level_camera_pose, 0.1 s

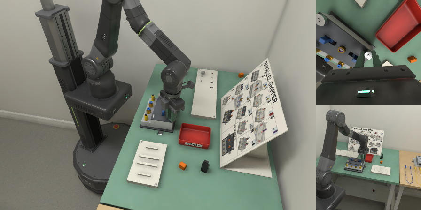R 54 697 676, -1 100 0, 54 0 -84, 22. Base. Camera 774, 0 68 73, 100 1 0
R513674419499600500554500416022 B500500500

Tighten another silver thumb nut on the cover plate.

R513674419499600499553500415037
